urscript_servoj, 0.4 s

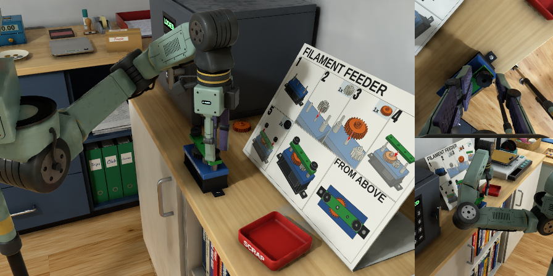R joints -51 96 55 119 66 116 143, 583 -41 966, 1 -1 -100, -62 -78 0, 38. Torso joints 564. Base. Camera 343 -724 1405, 27 82 -50, 95 -31 0
servoj([-0.8885, 1.6680, 0.9606, 2.0818, 1.1601, 2.0299, 2.4894])
rq_move(174)
set_torso([0.564])
set_base([0.000, 0.000, 0.0000])

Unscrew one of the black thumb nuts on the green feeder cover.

rq_move(255)
